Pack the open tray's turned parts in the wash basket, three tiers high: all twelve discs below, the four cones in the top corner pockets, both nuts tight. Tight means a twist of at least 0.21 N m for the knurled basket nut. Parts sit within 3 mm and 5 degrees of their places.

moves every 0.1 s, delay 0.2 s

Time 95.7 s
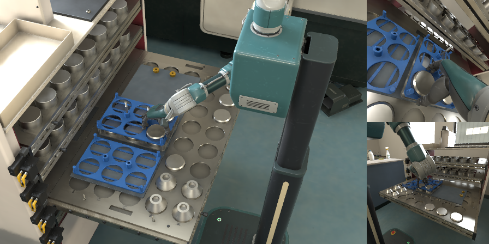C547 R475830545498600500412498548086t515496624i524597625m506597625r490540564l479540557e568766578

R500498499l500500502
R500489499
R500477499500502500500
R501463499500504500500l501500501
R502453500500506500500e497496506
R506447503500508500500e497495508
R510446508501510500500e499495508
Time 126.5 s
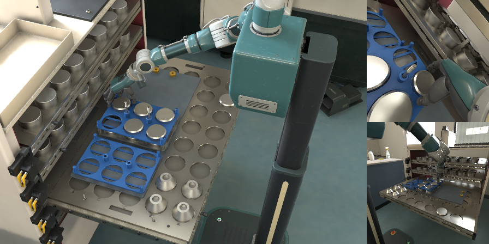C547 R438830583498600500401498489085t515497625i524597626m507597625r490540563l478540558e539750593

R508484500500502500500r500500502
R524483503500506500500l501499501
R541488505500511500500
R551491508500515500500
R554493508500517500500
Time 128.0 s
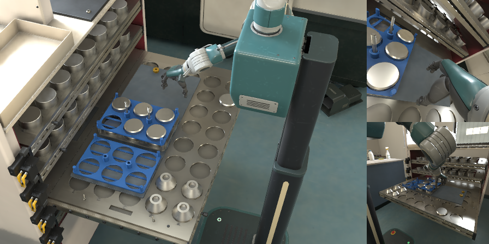C547 R495822594498600500418499558085t515497625i524597626m507597625r490540566l479539560e591744596

R545504506500519499500e528492488
R545505507500519499500e527491488
R546507507500519499500e528492485
R549509508500519499500e528493482
R550511508501519499500e528493479
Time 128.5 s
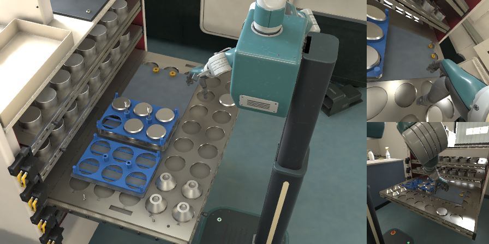C547 R518824598499600500444499583085t515497625i524597626m507597625r490540566l479539560e606740590

R551513508501519499500e526494478
R548517507500517500500e522496478
R541519507500514500500e517498480
R528519505500510499500e508503485
R515516502501506499500e502507489
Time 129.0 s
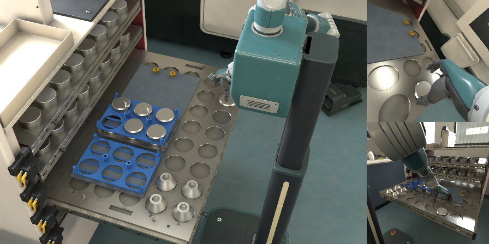C547 R544831602499600500473500596085t515497625i524597626m507597625r490540566l479539560e620737579

R506510500
hold
R499500500500500500500
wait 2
R499500499
hold
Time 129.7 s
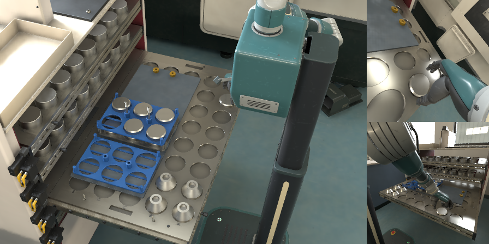C547 R550837603500600500480500598085t515497625i524597626m507597625r490540566l479539560e623739574

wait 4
R498500500
hold
hold
R500499499
hold
R500503500
R500510500
R501514499
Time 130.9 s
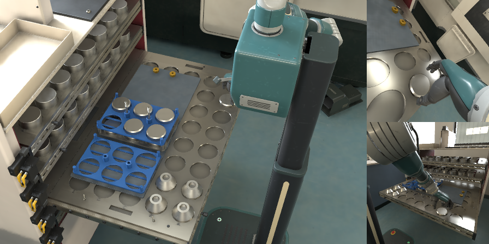C547 R550837603500600500480500598085t515497625i524597626m507597625r490540566l479539560e622739574

R501515499
R500513499i500501500
R499509499t500508501i499497501m500496500r500500499l500500499
R500505500t500501500i500499500m500498500r500501500
Rt500506501i500497500m500496500r500500499
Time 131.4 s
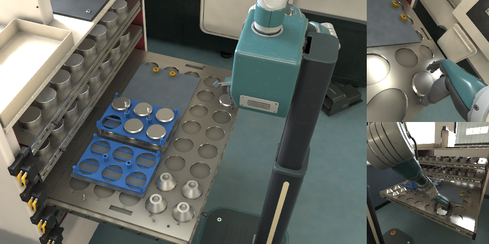C547 R550843603500600500480500598085t515497625i524597626m507597625r490540566l479539560e621743571

R500501499t500516501i500492501m500492500r500500497l500500498
Rt501527499i499487501m499487499l501500497
Rt502535496i499484500m499484498r500500497
Rt502533496i499486500m500486498r500500497l501501497
Rt502534495i499484499m500484498r500500497
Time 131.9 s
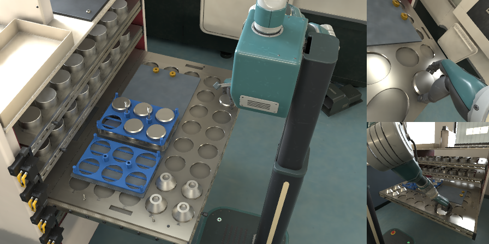C547 R550844603499600500480500598070t515505626i524590627m506590625r490540563l479539558e620744571

Ri499483499r500500497l500500498
Rr500500497l500500498
R500500500t502535494l500500498
R500491500
R498479499500499500500r500501498l500501498e505486511
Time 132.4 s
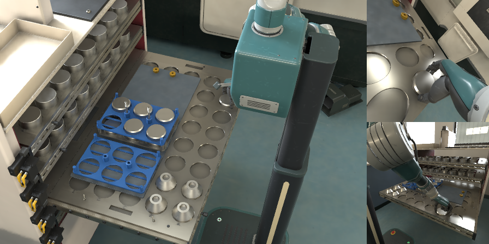C547 R550844603500600500480500598068t515506625i524589626m506588625r490540559l479539554e620744571

R490464496500498500500e505480516
R481455492500497500500e503481517
R470453488500496500500t501534495m500484497r499502499l500501499e497488517
R463457486500496500500e489498517
R457462484500495500500e482506516
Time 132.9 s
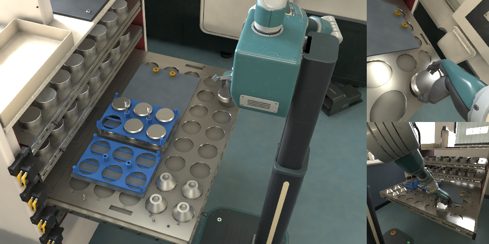C547 R547832602500600500478500598068t515506625i524590626m506589625r491541557l479541551e622737576

R454466483500494500500e476514513
R452470482500494500500e471519512
R450472482500494500500e466524510
R449475481500494500500e461527507
R448478480500494500500e457529503
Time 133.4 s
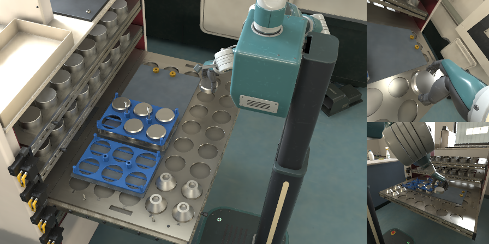C547 R525813594500600500469500595068t515506625i524590626m506589625r490542556l478541551e613742583

R448480480500494500500e454528500
R447482480500493501500e451526498
R447484480500493501500e449524495
R447485480500493500500e447521493
R446487479500494500500e446517491
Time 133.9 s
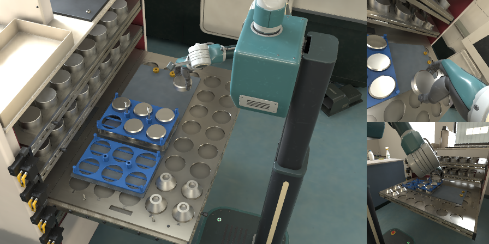C547 R498801585500600500459500591068t515506625i524590626m506589625r490542556l478541551e589757584

R446489479500494501500
R446492479500494501500
R446494479500493501500
R446497479500493501500
R446501479500494501500
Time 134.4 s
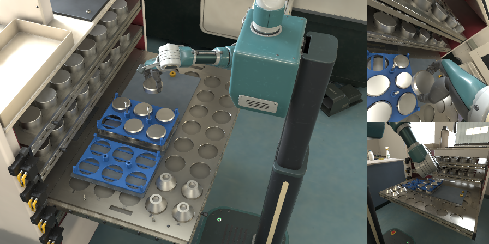C547 R470796574500600500448500586068t515506625i524590626m506589625r490542556l478541551e561766578

R447507480500495501500
R449514480500495501500e459496484
R457526483501494501500
R466537487501495501500
R479545492500496501500
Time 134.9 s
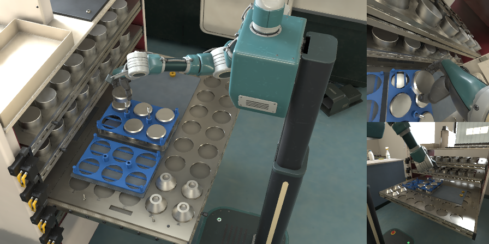C547 R441799564500600500439499580068t515506625i524590626m506589625r490542556l478541551e536766569

R490546495499497501500
R499538498500498501500
R502527499500498501500
R502514500
R502504499500500501500
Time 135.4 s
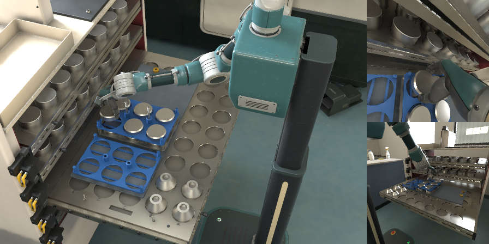C547 R430819560500600501434499575068t515506625i524590626m506589625r490542556l478541551e529766562

R501499499
hold
hold
hold
hold
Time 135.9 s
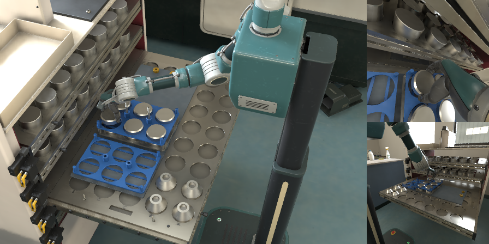C547 R431823560499600501433498574068t515506625i524590626m506589625r490542556l478541551e530767561

R502498498
hold
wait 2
R500504499
R500509499
R501511498
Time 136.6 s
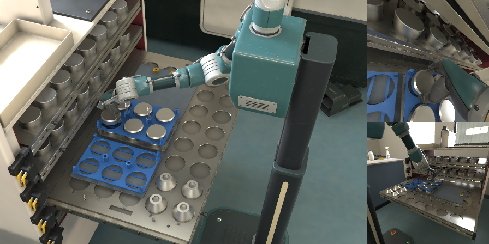C547 R431823560499600501433498574068t515506625i524590626m506589625r490542556l478541551e530767561

R501510498
R501508498
R500506499t501526497i499487500m500487498r500501500
Rt500509500i499496500m500496500r500501500
Rt500499500i500501500m500501500r500499500
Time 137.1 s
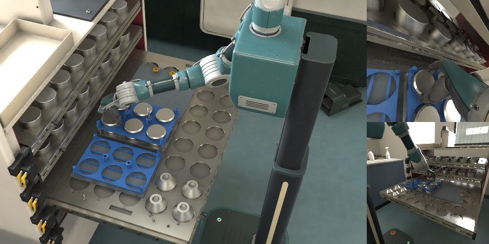C547 R431829560499600501433499574068t515506625i524590626m506589625r490542556l478541551e530767560

R501499499t500499500r500499500
Rt500499500i500502500m500502500
Rt500499500i500502500m500502500
Rt500494500i500506500m500507500r500500501l500499501
Rm500506500r500498503l500499503
Ri500503500m500504500r500499506l501498506
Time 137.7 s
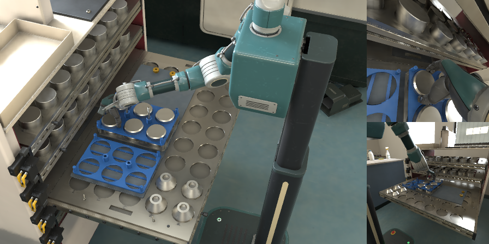C547 R431829560498600501433498574075t514503625i524593626m506592625r490542556l478541551e530767559

Ri500499500r500499504l501499505
hold
Rr500500502l500500502
hold
Rr500500502l500500502
R501498499r500500502
R501489499500499500500r500500502l500500502e500497507
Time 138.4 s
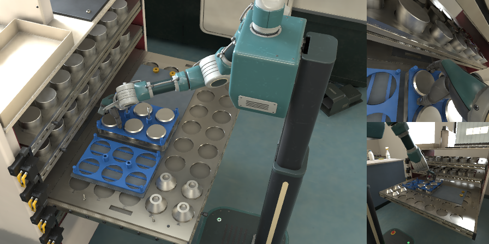C547 R431830560499600501433498574084t514497625i524596626m506597625r490540563l478539558e530767559

R501480496500498500500i500499499m500497500r500500502
R499476483500494500500t501506499i500494499m500491500l501500501
R499480466500489500500t501510500i500489500m500488500
R498488452500484500500t500510499i500487500m500488500
R498498446500482499500t500511500i500487500m500488500
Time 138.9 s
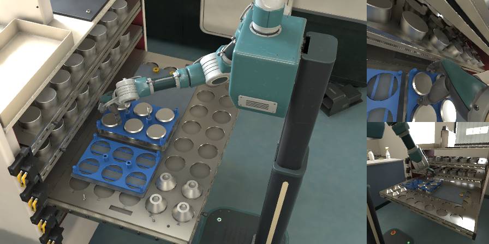C547 R431822556498600501429498570076t515501625i524592625m506591625r490540566l479539560e530766561

R497506444500481499500t500511500i500488500m500488500e493501487
R497511446500481500500t500511500i500495500m500495500e492500487
R498516451499483500500t500498500i500499500
R499520458499486500500t500507499i499495499m500495499r500500499l500500499
R500521471500490500500t500501500i500497500m500498500r500500501
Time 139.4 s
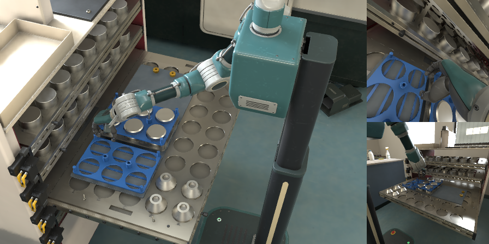C547 R429823529499600501410499544043t515517624i524575625m506576625r490540566l479539560e528767555

R500518484500494500500t500505500i500498500m500498500
R500510495500497500500t501510499i500496500m500495499r500500499
R500503498t500501500i500501500m500500501r499500500l500500501
Rm500501500r499500500
Rr500500501
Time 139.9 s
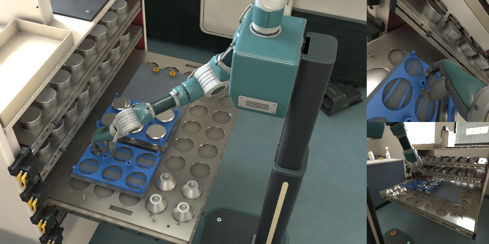C547 R428832519499600500405499532032t516524624i523571625m506571625r490540566l479539559e526768549

Rm500501500
hold
hold
R501506499
R501513499500500501500
R501516499
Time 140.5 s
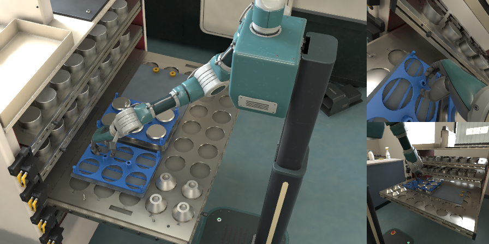C547 R428832519499600500405499532038t515520624i524574625m506573625r490540566l479539560e526768549

R501514500t500503500i500498500m500497500
R500510499i500499500m500499500
R500507499t501512498i500495499m500495498r500500498l500500498
Rt500502500i500497500m500498500r500500499l501500500
Rt500508499i500496500m500495499r500500499l500500499
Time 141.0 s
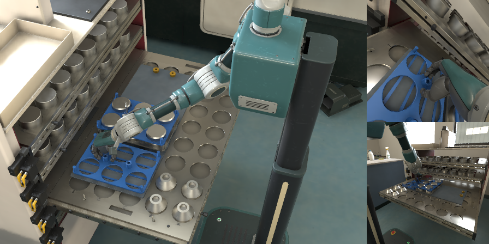C547 R428839519498600500405499532034t515523624i524572625m506571625r490540566l479539560e526768547

Rt501512497i499494499m500493498r500500497l500500497
Rt502521493i499489497m500489496l501500497
Rt502522492i499489497m499489496r500500497l501501497
Ri499490498m499489497r500500497l501501498
Rt501519493l500500498
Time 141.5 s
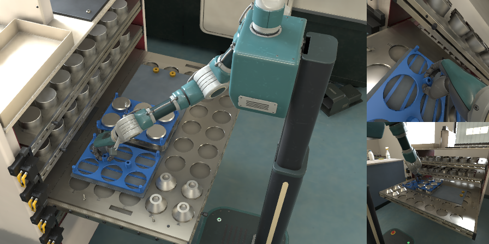C547 R428839519498600500405499532015t516535622i523565624m506564623r490540563l479539556e525768547

R501500499t501520492i499489497m500489496r500500497l500500498
Rt501521492i498488497m500488496r500501497l500500498
Rl500501498
hold
Ri499488496m500488495r500501498l500501498
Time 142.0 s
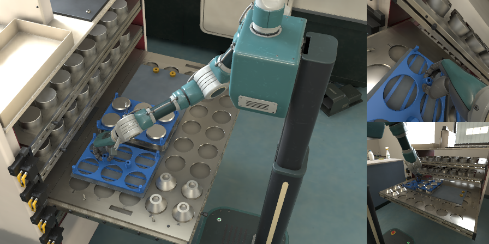C547 R428839519498600500405498532014t516535623i523564625m505563624r490541559l479540553e525768547

hold
R501498499
R501495499t501522491r499501499
R500489499
R500482499
R500475499e499498510
R500470499
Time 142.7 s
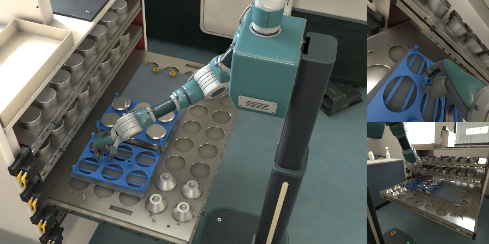C547 R429837519498600500405498532013t516534623i524563625m505562624r490542556l478541551e526768547

R500464500500500499500
R501459501
R502457505499500498500
R503457509
R506462517499499498500e499493521
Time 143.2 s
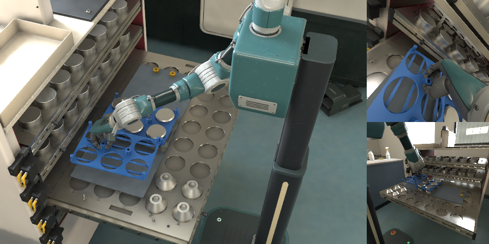C547 R429819519499600500405499532013t516534623i524562625m505562624r490542556l478541551e526768553

R509467525e503493526
R512475533500500497500e507494528
R514481536e511494527
R514487539500500498500e514493528
R514490539499500498500e516493528
